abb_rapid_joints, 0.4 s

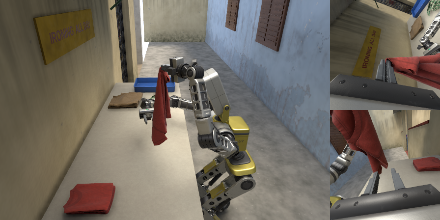R joints 89 37 -75 82 -20 58 -69, 479 -1 235, -16 98 -10, 99 16 0, 34. L joints 137 38 -60 73 -69 68 -78, 394 114 609, 62 -78 -9, -9 5 -99, 3. Torso joints 233. Base. Camera 428 1203 923, -3 -89 -45, -100 4 -1
T_ROB_R: MoveAbsJ [88.9,37.0,-74.6,81.8,-19.6,58.4,-68.9], vmax, fine, tool0;
T_ROB_R: g_MoveTo 34.0;
T_ROB_L: MoveAbsJ [136.8,38.3,-59.6,72.7,-69.2,68.0,-77.7], vmax, fine, tool0;
T_ROB_L: g_MoveTo 2.7;
Set_torso [232.9];
Set_base [0.0,0.0,0.0];

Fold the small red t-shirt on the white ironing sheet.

T_ROB_R: MoveAbsJ [87.6,33.6,-75.3,86.0,-21.7,49.0,-67.7], vmax, fine, tool0;
T_ROB_L: MoveAbsJ [136.8,38.3,-59.6,72.7,-69.3,68.0,-77.7], vmax, fine, tool0;
T_ROB_L: g_MoveTo 5.3;
